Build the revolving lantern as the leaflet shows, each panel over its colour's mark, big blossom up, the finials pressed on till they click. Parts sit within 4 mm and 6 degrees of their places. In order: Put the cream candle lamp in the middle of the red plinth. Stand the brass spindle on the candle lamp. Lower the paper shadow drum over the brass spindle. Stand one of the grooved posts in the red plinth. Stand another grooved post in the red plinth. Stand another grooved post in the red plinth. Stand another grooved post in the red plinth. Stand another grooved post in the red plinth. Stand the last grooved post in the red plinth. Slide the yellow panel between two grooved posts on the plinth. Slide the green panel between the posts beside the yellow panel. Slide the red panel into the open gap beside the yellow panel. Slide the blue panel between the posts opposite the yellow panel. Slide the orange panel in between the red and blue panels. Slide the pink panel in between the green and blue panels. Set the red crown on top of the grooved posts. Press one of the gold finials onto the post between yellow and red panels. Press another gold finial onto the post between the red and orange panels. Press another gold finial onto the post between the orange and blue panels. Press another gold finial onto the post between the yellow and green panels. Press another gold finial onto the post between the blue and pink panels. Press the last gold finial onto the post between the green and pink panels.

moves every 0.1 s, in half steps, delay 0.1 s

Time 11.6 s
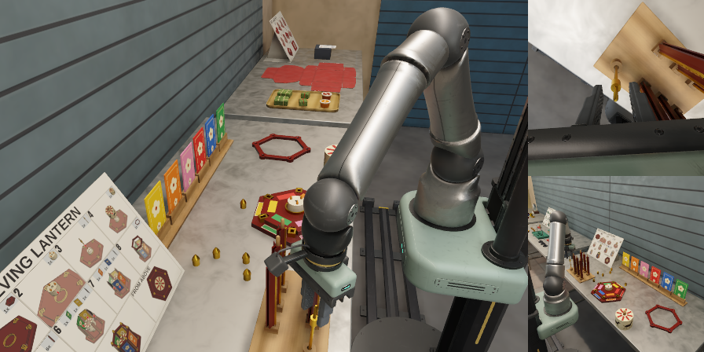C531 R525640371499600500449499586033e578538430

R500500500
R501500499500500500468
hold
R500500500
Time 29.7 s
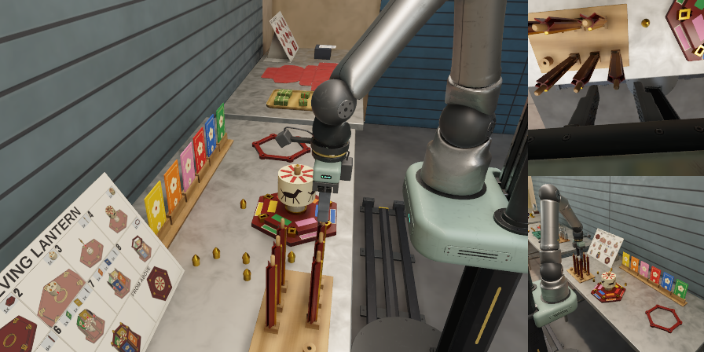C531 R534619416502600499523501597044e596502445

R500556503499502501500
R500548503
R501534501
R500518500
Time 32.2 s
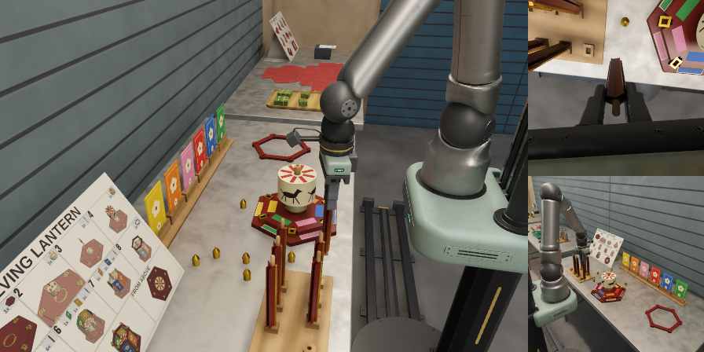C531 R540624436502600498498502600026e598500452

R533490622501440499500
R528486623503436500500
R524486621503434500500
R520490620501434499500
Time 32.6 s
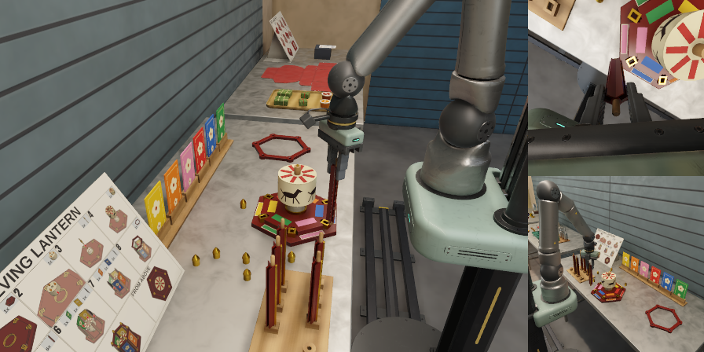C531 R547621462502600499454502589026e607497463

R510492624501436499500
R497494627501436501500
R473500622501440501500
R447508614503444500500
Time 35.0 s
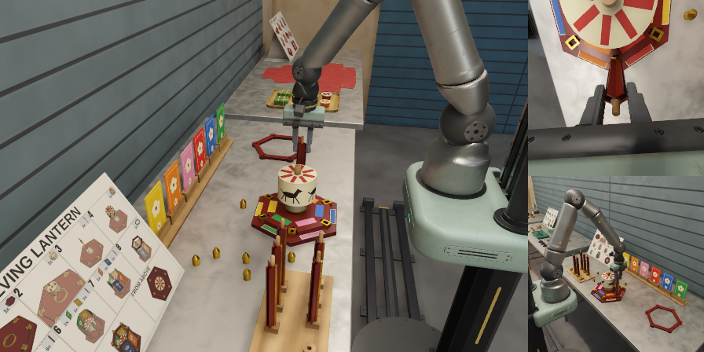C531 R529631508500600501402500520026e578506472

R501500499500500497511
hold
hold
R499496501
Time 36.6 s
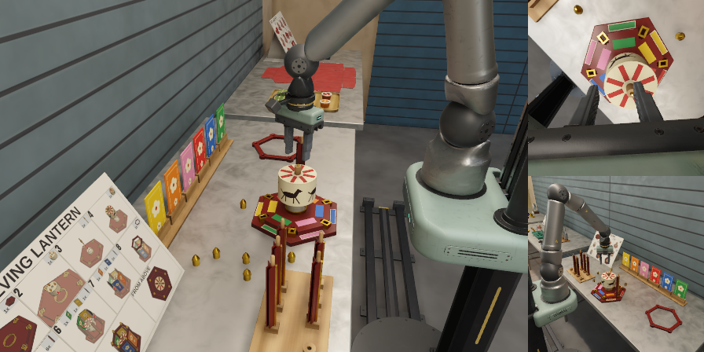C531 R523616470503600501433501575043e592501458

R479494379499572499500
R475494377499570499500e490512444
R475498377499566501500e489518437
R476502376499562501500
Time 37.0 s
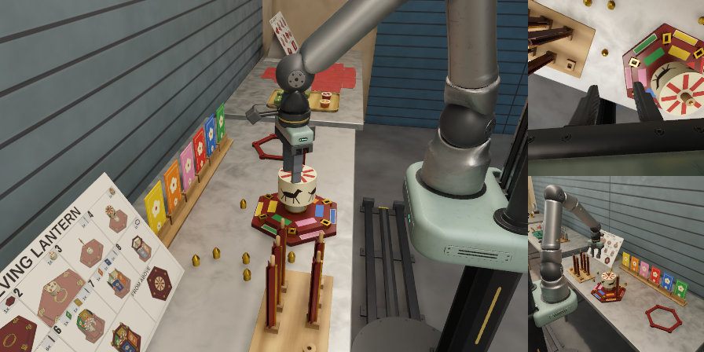C531 R518614443503600500480501598043e591503448

R477504383500554500500
R478504396500544500500
R482506421499530501500
R488508448499518501500
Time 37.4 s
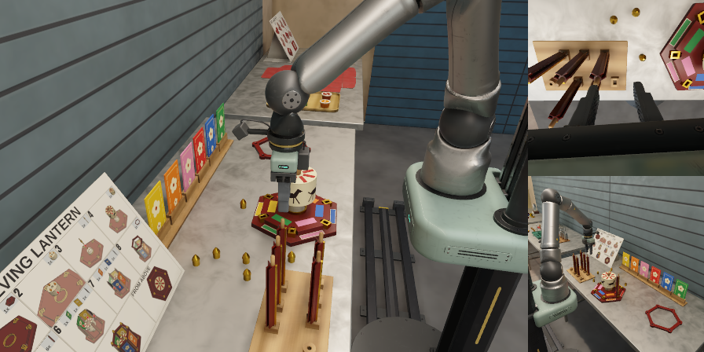C531 R514615419502600499518501598043e588508434

R494506476
hold
hold
hold
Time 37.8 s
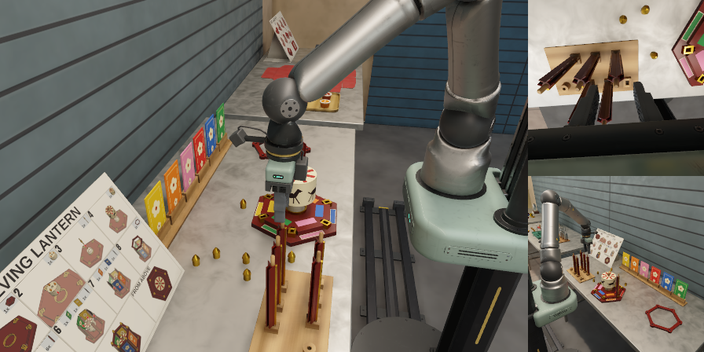C531 R513616414502600498523501597043e587510430

hold
R500522500499502499500
R500542500
R500554500
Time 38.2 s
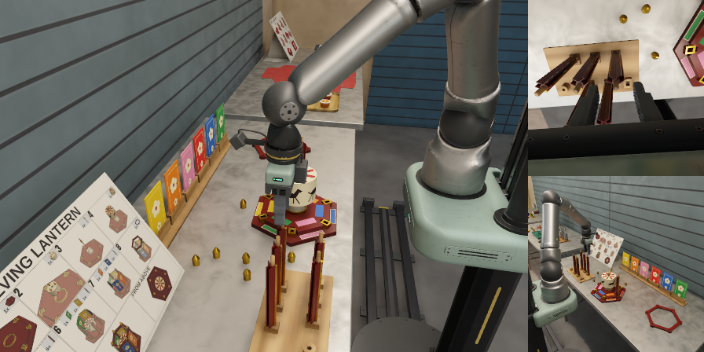C531 R512619414502600498524502597043e586511430

R504554502
R504546502
R503532500
R501516499
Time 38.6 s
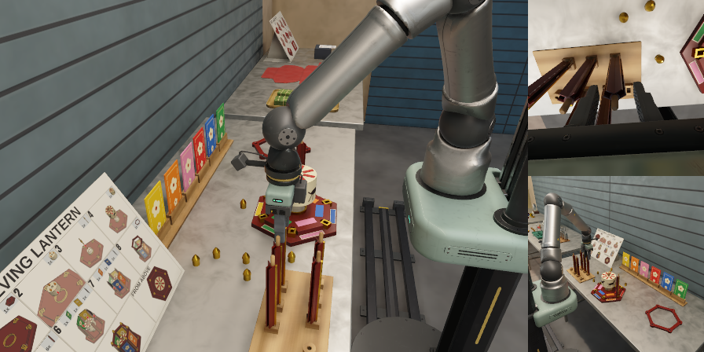C531 R513630414503600498524501597043e581514427

R500506500
hold
hold
R500498500500500500460
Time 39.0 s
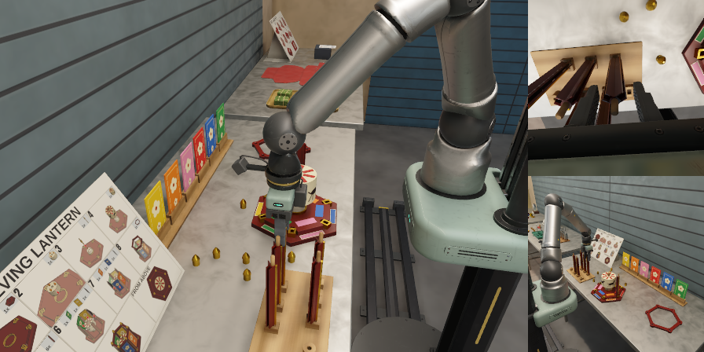C531 R513632414502600498524502597043e580515426

R500498500500500500460
R500500500500500500465
hold
R500498500
R500486500
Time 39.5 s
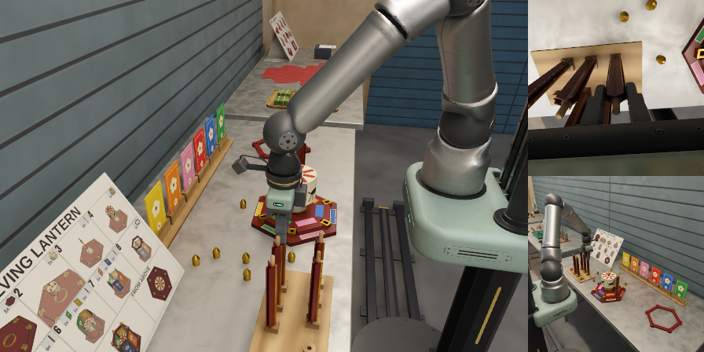C531 R513631414502600498524502597026e580515426

R500472497e516492499
R500466497
R500468497
R499480499
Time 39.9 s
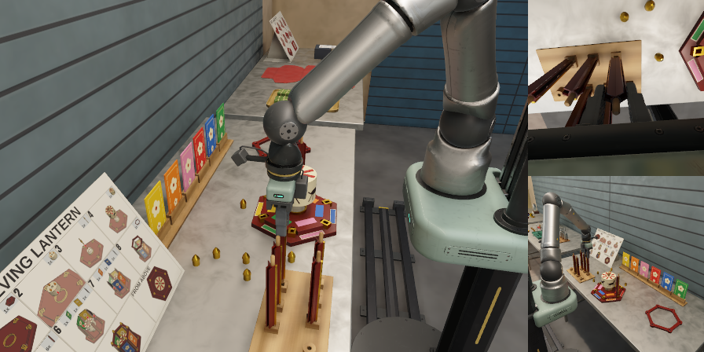C531 R513625414502600498524502597026e583513427

hold
hold
hold
R493496522500486500500
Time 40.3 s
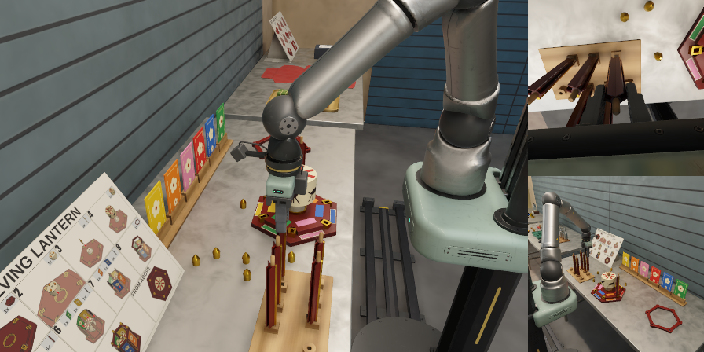C531 R513624414503600498524502597026e584513427

R485490546500470500500
R480488567500456500500
R478488580500442500500
R478490585500432500500
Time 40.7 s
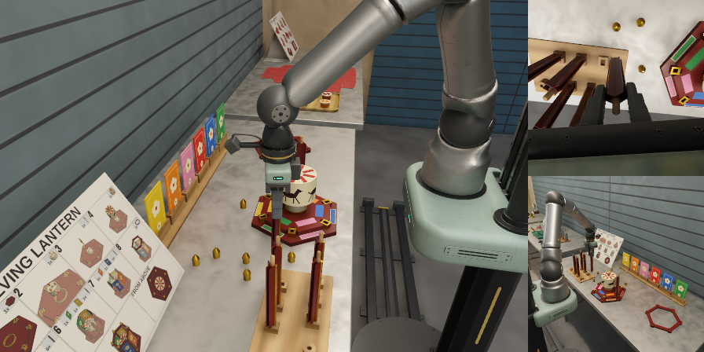C531 R509622425503600499497501600026e582511433

R479492584500428500500
R482494578501428501500
R484494574501428501500
R485496573500426500500
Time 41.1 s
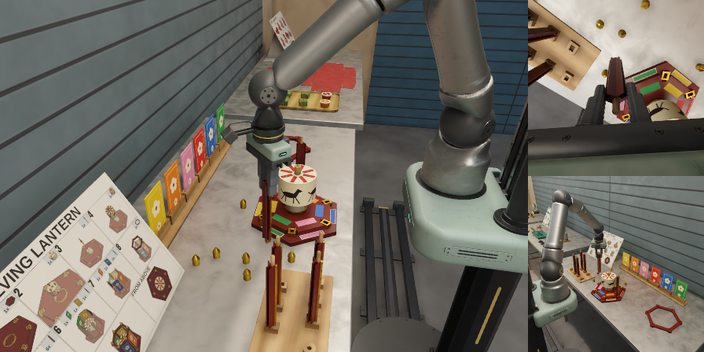C531 R505620442503600500446501584026e578509444

R487498572500426500500
R490500572500426500500e488498535
R492500572501426501500e490500534
R492498572501426501500e491500538
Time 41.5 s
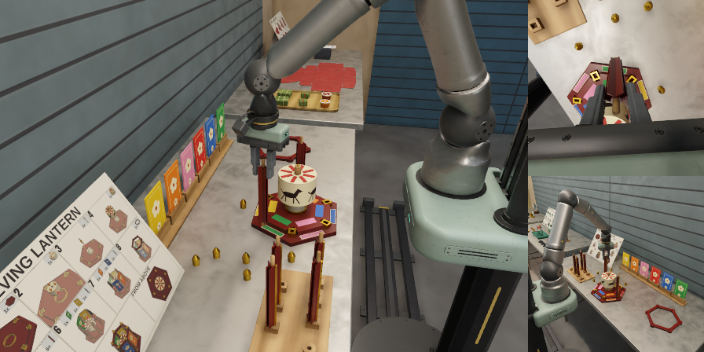C531 R502620458502600501409501542026e575509453

R494498573500426500500e494500541
R495500572500426500500
R497504573500428500500
R502506579501428501500
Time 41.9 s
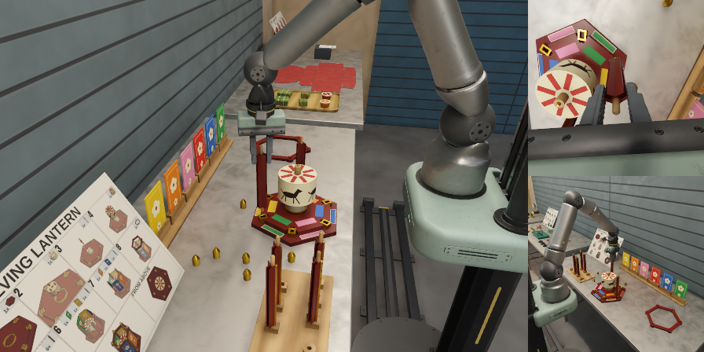C531 R501620473501600503401501487026e574509462

R507510585501428501500
R516514583500432500500
R522516577500440500500
R520514560500456500500
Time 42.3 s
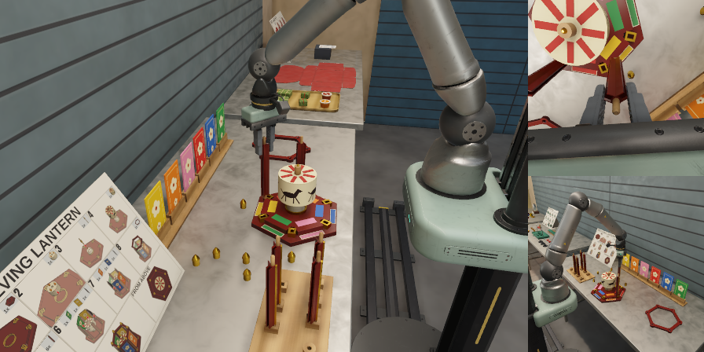C531 R503623491499600503421501439026e573509472

R516512542500472500500
R509508522500486500500
hold
hold
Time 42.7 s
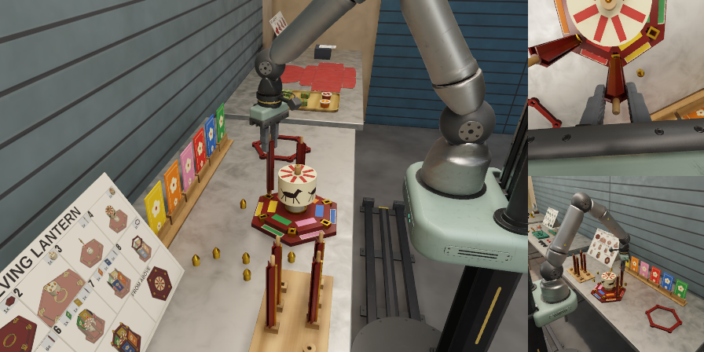C531 R506625499498600502433501426026e573510478

hold
R500504500500498500500
R499512499
R499514499
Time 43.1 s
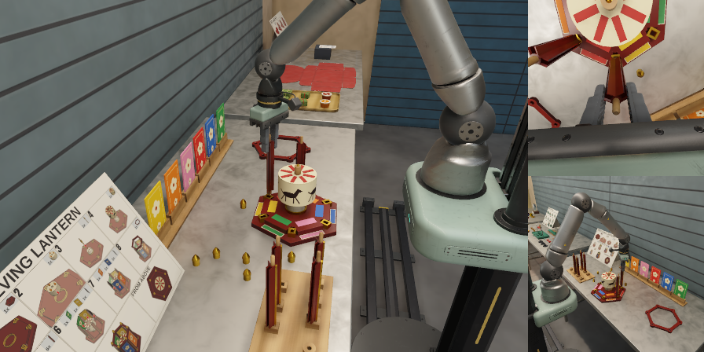C531 R506625498498600502434501425026e573510478

R499514499501500501500
R500518500
R500522500
R500516500
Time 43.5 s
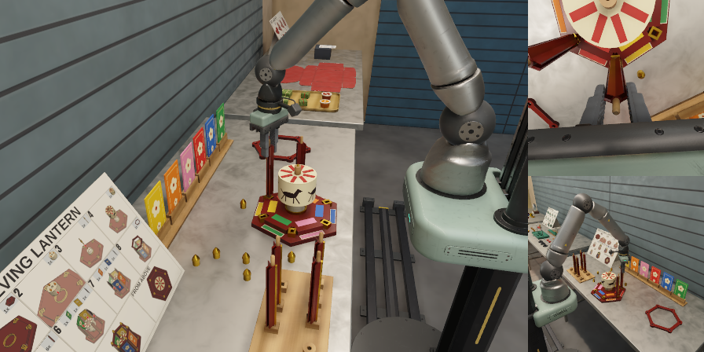C531 R506629498498600503434501425026e571511478

R500506500
hold
hold
R500500500500500500514
R500500500500500500511
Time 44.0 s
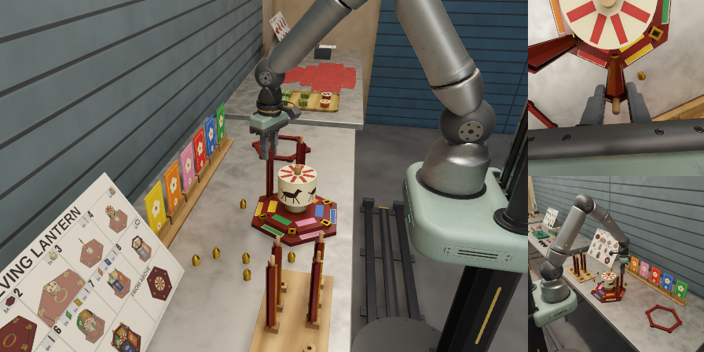C531 R506631498498600503434501425026e570512479

hold
hold
R500496500
R499478499
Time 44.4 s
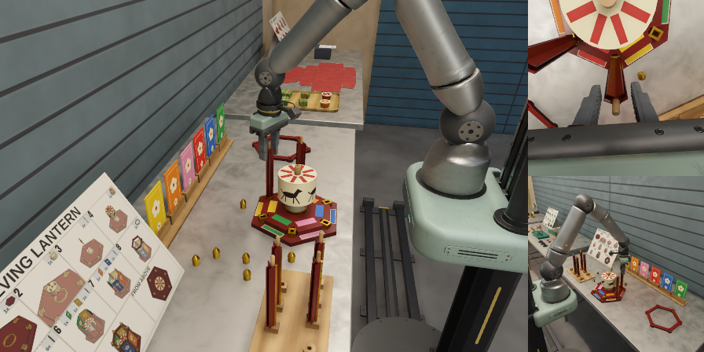C531 R506631498498600503434501425037e570512479

R499458499e520486487
R500442500
R500438494500502500506
R507456466500518500500
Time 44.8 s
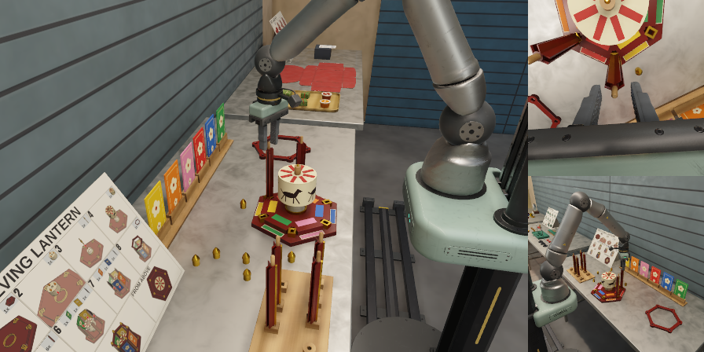C531 R506621498498600503434501425039e574509477

R514480433499536499500
R523494412499552499500
R527496408500566500500
R526496406500572500500
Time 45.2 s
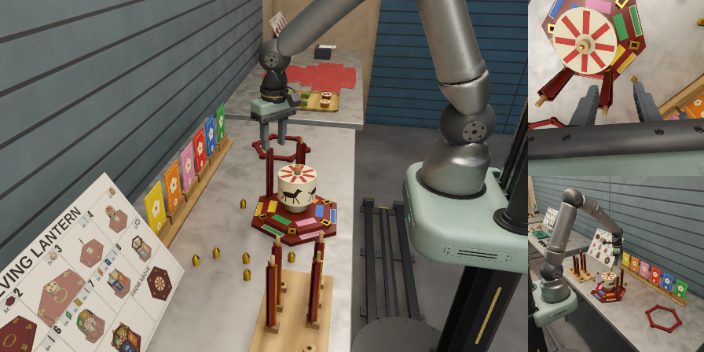C531 R509616483499600503414501449043e581505471

R520498409499572499500
R517498414499572499500
R518494419500572500500
R521494419500572500500
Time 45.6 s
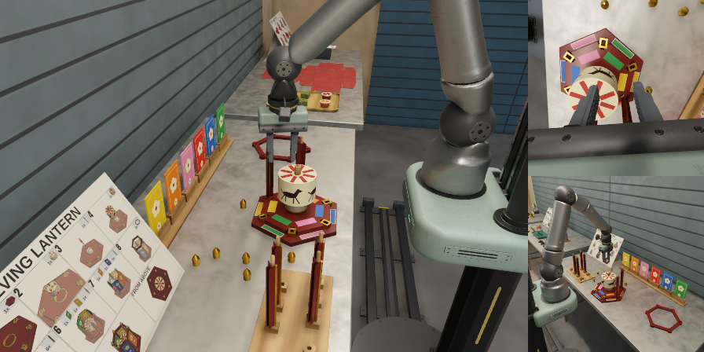C531 R514615464501600503400501502043e586503463

R523496422499572499500
R521498422499572499500
R518498422500572500500
R518500422500572500500
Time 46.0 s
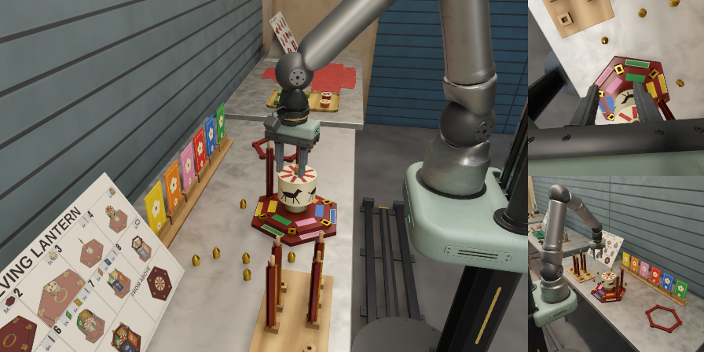C531 R518615447502600502416501554043e590502457

R521498422497572500500e513500469
R521496419497572500500
R520496415500574500500
R521498410500574500500
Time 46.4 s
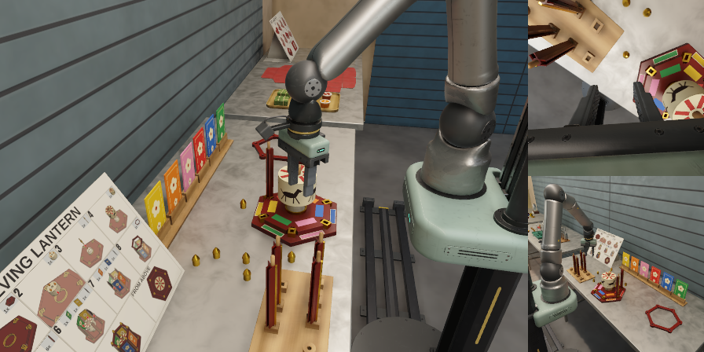C531 R523614430503600500456501590043e592502450

R524500408500570500500
R525502409499564499500
R524504416499556499500
R521506437500540500500
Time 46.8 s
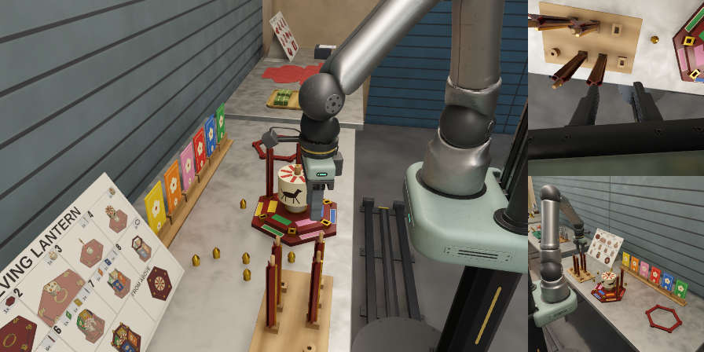C531 R528614410503600499506501600043e593503443

R515508460499526501500
R507506480
hold
R500500500500500500500
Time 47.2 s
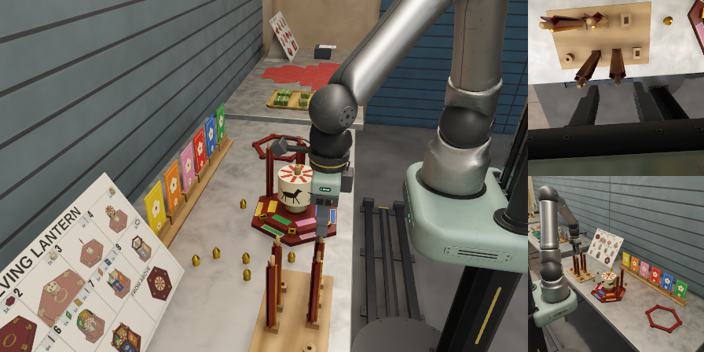C531 R531615402502600498522501597043e594504438

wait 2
R500522503500502500500
R501546504
R503558503
R503556500
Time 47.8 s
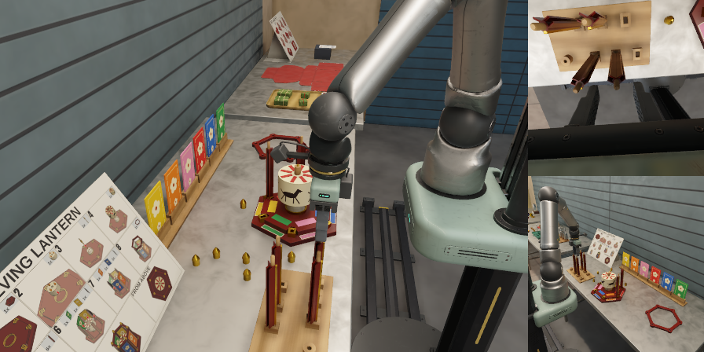C531 R531620403502600499523501597043e592506436

R501546501
R499534501
R499518501
hold
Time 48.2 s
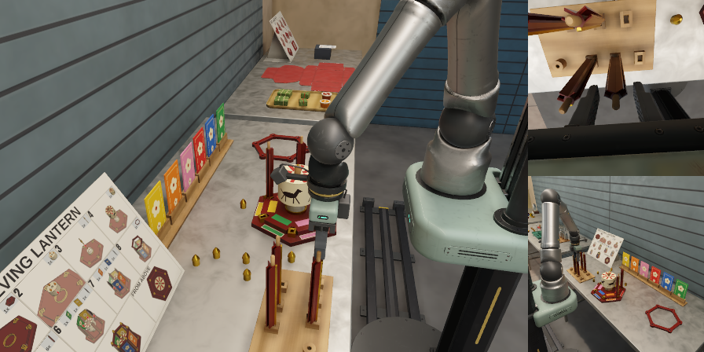C531 R532631403502600499523501597043e587509432

hold
R500500500500500500460
R500500500500500500460
R500500500500500500474
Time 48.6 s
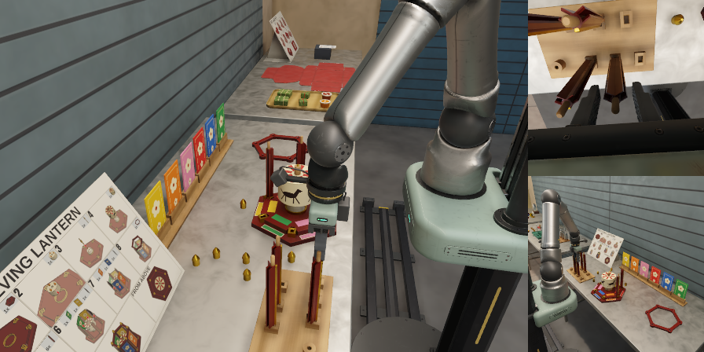C531 R531631403502600498523501597026e587509432

hold
R500498500
R500484500
R500470500
R499466499
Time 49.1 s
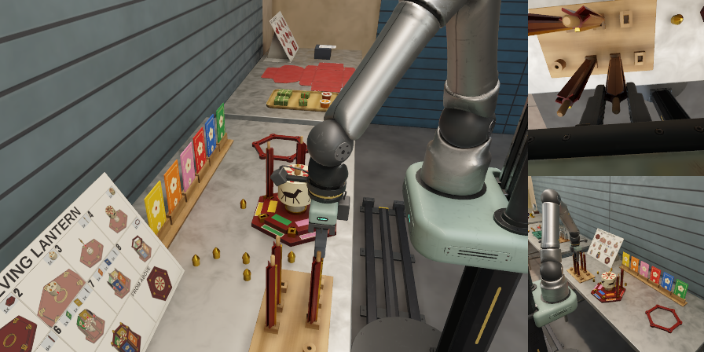C531 R531630403502600498523501597026e588509432

R499468499
R500480500
hold
hold
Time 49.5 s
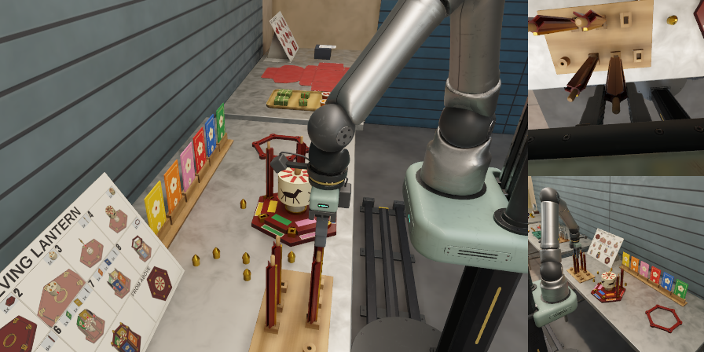C531 R531624403502600498523501597026e590507435

hold
R509498519500498500500
R519496539500496500500
R531494564500492500500
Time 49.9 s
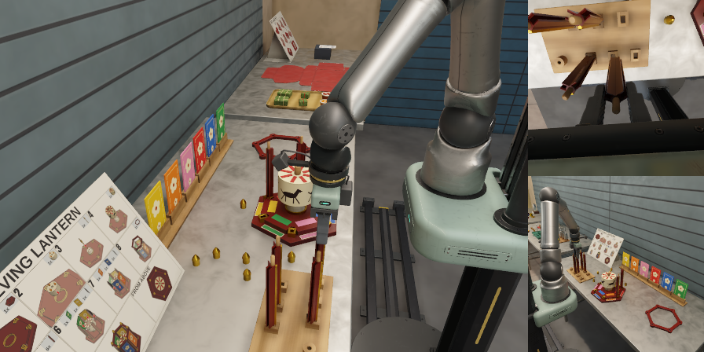C531 R533623406502600499522501598026e591506436

R539494584500486500500
R539492600500482500500
R537492609501480499500
R532492612501480499500
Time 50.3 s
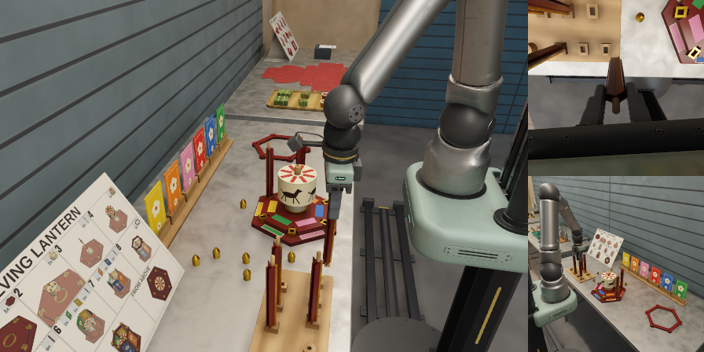C531 R541622425502600498511502599026e598501448

R527492613501478499500
R523496614501476499500
R519502616501476499500
R512502611501478499500
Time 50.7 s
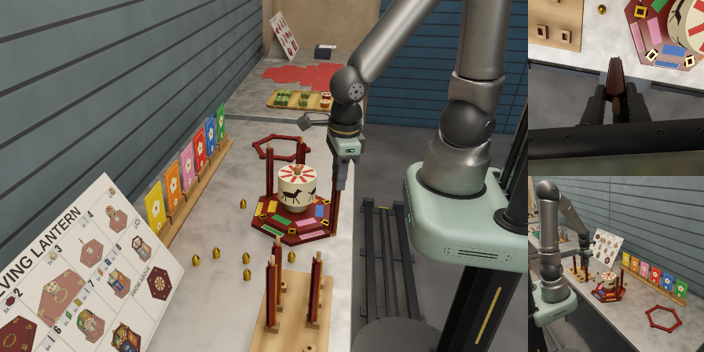C531 R546621450503600499494501600026e606498460

R506500608501478501500
R503502608501478501500
R502508606501480499500
R498512599501484499500
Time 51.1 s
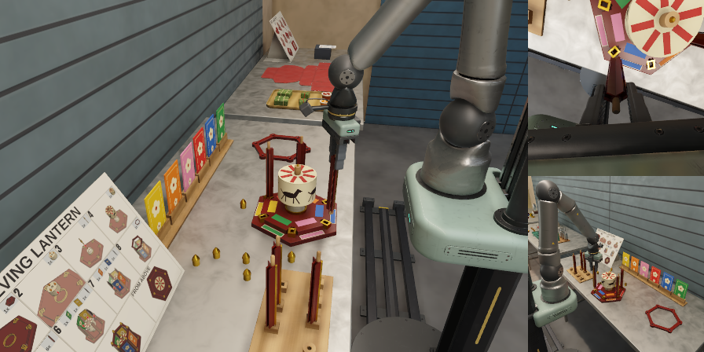C531 R548621474503600499477502597026e609497465

R496514590503488500500
R501514569503492500500
R505512547501494501500e476504497
R503506524e487502495
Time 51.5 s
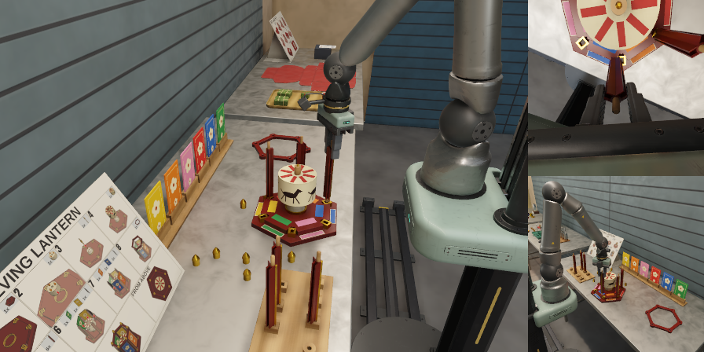C531 R548624491503600500469501595026e603498467

hold
hold
hold
R500506503
R501514504
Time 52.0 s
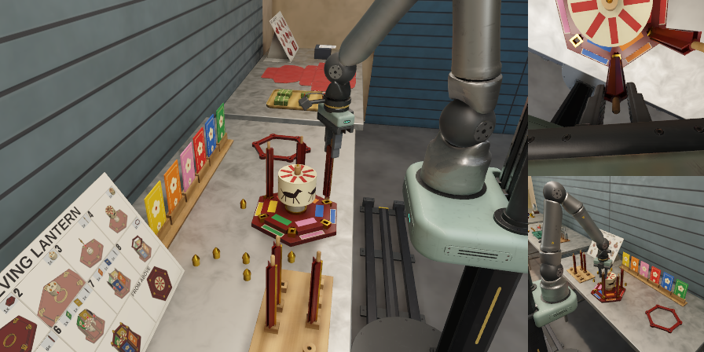C531 R549625493502600500468501595026e601498466

R500516503
R501514501
R500518500
R500522500
